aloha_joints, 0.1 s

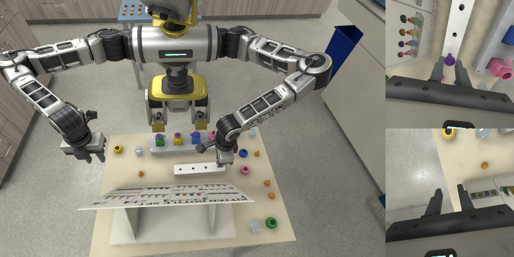R joints 98 65 -98 114 -87 88 -133, 397 -283 985, 0 0 -100, -2 100 0, 34. L joints 105 38 -120 113 -86 67 -18, 393 148 919, 0 0 -100, -100 -2 0, 24. Torso joints 433. Base. Camera 747 8 1614, -59 6 -81, 7 100 2
[1.835, 0.666, -2.093, 1.974, -1.509, 1.166, -0.307, 0.22, 1.716, 1.142, -1.718, 1.992, -1.523, 1.532, -2.317, 0.31, 0.433, 0.000, 0.000, 0.000]

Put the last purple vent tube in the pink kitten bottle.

[1.830, 0.667, -2.096, 1.976, -1.517, 1.161, -0.305, 0.22, 1.716, 1.142, -1.718, 1.992, -1.523, 1.532, -2.317, 0.31, 0.433, 0.000, 0.000, 0.000]
